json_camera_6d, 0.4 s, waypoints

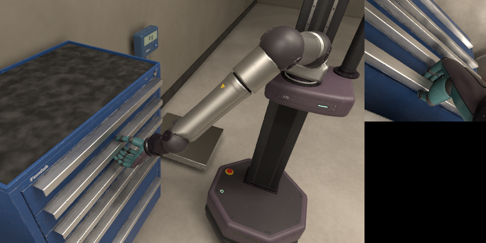R -207 75 867, -91 -28 29, -5 79 61, 12, tips 15 26 125, 21 57 126, 4 51 126, -13 52 122, -28 64 109. Camera 659, 5 -79 -61
{"arm": {"position": [-0.207, 0.075, 0.867], "rotation": [0.403, -0.541, 0.738, -0.050, 0.793, 0.608], "gripper": 0.012, "thumb": [0.015, 0.026, 0.125], "index": [0.021, 0.057, 0.126], "middle": [0.004, 0.051, 0.126], "ring": [-0.013, 0.052, 0.122], "little": [-0.028, 0.064, 0.109]}}

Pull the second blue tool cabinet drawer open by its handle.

{"arm": {"position": [-0.138, 0.095, 0.847], "rotation": [0.401, -0.541, 0.739, -0.049, 0.793, 0.608], "gripper": 0.000, "thumb": [0.017, 0.049, 0.117], "index": [0.020, 0.045, 0.121], "middle": [0.004, 0.046, 0.122], "ring": [-0.011, 0.046, 0.120], "little": [-0.027, 0.062, 0.109]}}
